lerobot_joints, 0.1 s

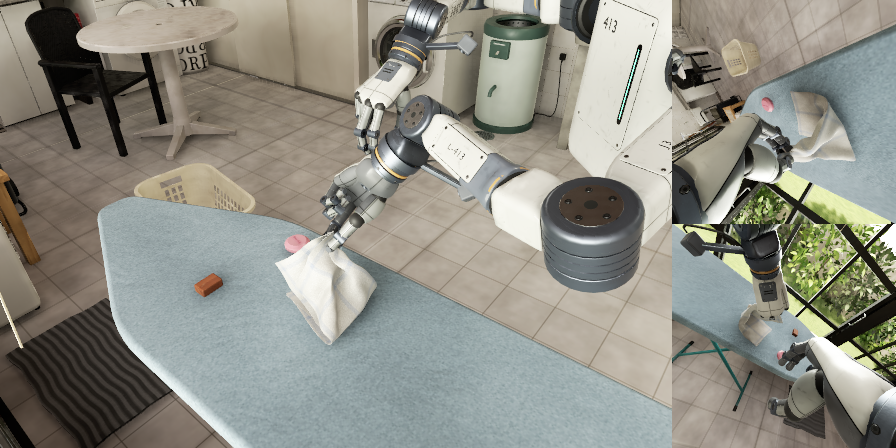R joints 81 70 -84 130 69 -51 25, 400 -129 1040, 6 5 -100, 76 64 8, 51, tips 15 14 124, 24 80 126, 7 80 125, -10 40 66, -22 39 60. L joints 68 35 -80 110 37 -74 -33, 508 86 992, 69 46 -56, -13 84 53, 0, tips 16 -42 123, 23 -56 125, 7 -55 125, -10 -43 56, -22 -42 51. Torso joints 643. Camera 516 680 1440, -2 -82 -57, -100 6 -5
{"right_j1.pos": 81.0, "right_j2.pos": 70.0, "right_j3.pos": -84.2, "right_j4.pos": 129.7, "right_j5.pos": 69.5, "right_j6.pos": -51.2, "right_j7.pos": 25.4, "right_grip.pos": 53, "right_thumb_x.pos": 14.5, "right_thumb_y.pos": 13.9, "right_thumb_z.pos": 124.2, "right_index_x.pos": 23.9, "right_index_y.pos": 79.7, "right_index_z.pos": 125.5, "right_middle_x.pos": 6.5, "right_middle_y.pos": 80.2, "right_middle_z.pos": 125.3, "right_ring_x.pos": -10.1, "right_ring_y.pos": 40.2, "right_ring_z.pos": 66.2, "right_little_x.pos": -21.6, "right_little_y.pos": 39.0, "right_little_z.pos": 59.8, "left_j1.pos": 67.8, "left_j2.pos": 34.6, "left_j3.pos": -80.0, "left_j4.pos": 109.5, "left_j5.pos": 36.6, "left_j6.pos": -74.4, "left_j7.pos": -33.2, "left_grip.pos": 0, "left_thumb_x.pos": 16.5, "left_thumb_y.pos": -41.8, "left_thumb_z.pos": 122.5, "left_index_x.pos": 23.2, "left_index_y.pos": -56.3, "left_index_z.pos": 125.0, "left_middle_x.pos": 6.8, "left_middle_y.pos": -55.2, "left_middle_z.pos": 124.7, "left_ring_x.pos": -10.0, "left_ring_y.pos": -43.1, "left_ring_z.pos": 55.8, "left_little_x.pos": -21.9, "left_little_y.pos": -41.7, "left_little_z.pos": 50.8, "t1.pos": 642.9}

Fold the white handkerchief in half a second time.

{"right_j1.pos": 81.0, "right_j2.pos": 70.0, "right_j3.pos": -84.2, "right_j4.pos": 129.7, "right_j5.pos": 69.5, "right_j6.pos": -51.2, "right_j7.pos": 25.4, "right_grip.pos": 54, "right_thumb_x.pos": 14.6, "right_thumb_y.pos": 13.6, "right_thumb_z.pos": 124.2, "right_index_x.pos": 23.9, "right_index_y.pos": 79.9, "right_index_z.pos": 125.5, "right_middle_x.pos": 6.5, "right_middle_y.pos": 79.7, "right_middle_z.pos": 125.3, "right_ring_x.pos": -10.2, "right_ring_y.pos": 40.3, "right_ring_z.pos": 65.9, "right_little_x.pos": -21.0, "right_little_y.pos": 39.0, "right_little_z.pos": 59.2, "left_j1.pos": 67.8, "left_j2.pos": 34.6, "left_j3.pos": -80.0, "left_j4.pos": 109.6, "left_j5.pos": 36.6, "left_j6.pos": -74.4, "left_j7.pos": -33.2, "left_grip.pos": 0, "left_thumb_x.pos": 16.4, "left_thumb_y.pos": -51.6, "left_thumb_z.pos": 118.8, "left_index_x.pos": 22.1, "left_index_y.pos": -50.0, "left_index_z.pos": 122.8, "left_middle_x.pos": 6.1, "left_middle_y.pos": -50.4, "left_middle_z.pos": 122.2, "left_ring_x.pos": -10.2, "left_ring_y.pos": -43.3, "left_ring_z.pos": 55.7, "left_little_x.pos": -21.4, "left_little_y.pos": -41.5, "left_little_z.pos": 51.3, "t1.pos": 642.9}
